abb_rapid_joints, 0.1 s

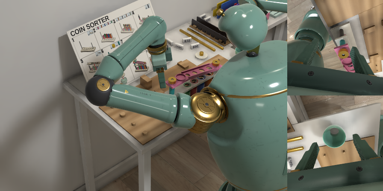R joints 110 77 -87 121 -125 117 95, 443 -359 83, 0 0 -100, -100 0 0, 75. L joints 129 52 -81 128 164 -118 -7, 371 175 210, -8 -12 -99, 80 -60 1, 70. Torso joints 185. Base. Camera -605 1068 1241, 59 -49 -64, -64 -77 0
T_ROB_R: MoveAbsJ [110.0,77.0,-87.3,121.2,-125.0,116.9,95.0], vmax, fine, tool0;
T_ROB_R: g_MoveTo 74.8;
T_ROB_L: MoveAbsJ [129.1,52.2,-81.2,128.0,163.9,-118.0,-6.5], vmax, fine, tool0;
T_ROB_L: g_MoveTo 69.9;
Set_torso [184.9];
Set_base [0.0,0.0,0.0];

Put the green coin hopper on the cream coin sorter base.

T_ROB_R: MoveAbsJ [110.0,77.0,-87.3,121.3,-125.1,116.9,95.1], vmax, fine, tool0;
T_ROB_L: MoveAbsJ [128.6,56.3,-80.8,128.4,163.5,-115.5,-4.7], vmax, fine, tool0;
Set_base [0.0,0.1,0.0];
